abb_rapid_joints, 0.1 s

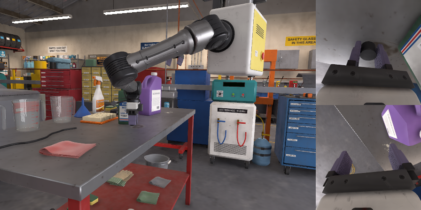R joints 125 54 -120 111 -62 65 148, 491 -233 1245, 7 33 -94, 98 -19 0, 90. L joints 55 48 -84 108 62 -79 93, 442 228 915, 0 0 -100, 53 -85 0, 34. Torso joints 461. Base. Camera -302 1054 1135, 58 -81 -12, -81 -58 2
T_ROB_R: MoveAbsJ [124.6,53.8,-120.4,110.6,-61.7,64.8,147.8], vmax, fine, tool0;
T_ROB_R: g_MoveTo 90.2;
T_ROB_L: MoveAbsJ [55.4,48.2,-83.7,108.1,61.9,-78.7,93.2], vmax, fine, tool0;
T_ROB_L: g_MoveTo 34.4;
Set_torso [460.6];
Set_base [0.0,0.0,0.0];

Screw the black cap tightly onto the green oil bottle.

T_ROB_L: MoveAbsJ [56.9,49.4,-82.4,110.8,63.7,-81.2,94.0], vmax, fine, tool0;
T_ROB_L: g_MoveTo 30.4;
Set_base [0.0,-0.1,0.0];
